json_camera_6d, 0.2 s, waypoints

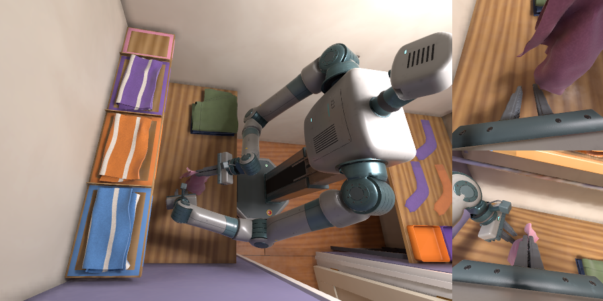R -121 102 968, -83 19 52, -1 -95 33, 3. L -227 208 1090, -21 -12 97, 98 -6 21, 29. Base. Camera 1202, 17 -34 -92
{"right": {"position": [-0.121, 0.102, 0.968], "rotation": [-0.556, -0.264, -0.788, -0.014, -0.945, 0.326], "gripper": 0.003}, "left": {"position": [-0.227, 0.208, 1.090], "rotation": [-0.030, -0.991, -0.131, 0.977, -0.057, 0.208], "gripper": 0.029}, "base": [0.000, 0.000, 0.000]}

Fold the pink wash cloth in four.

{"right": {"position": [-0.125, 0.101, 0.986], "rotation": [-0.596, -0.254, -0.762, -0.015, -0.945, 0.327], "gripper": 0.006}, "left": {"position": [-0.227, 0.208, 1.091], "rotation": [-0.030, -0.991, -0.131, 0.977, -0.057, 0.208], "gripper": 0.029}, "base": [0.000, 0.000, 0.000]}
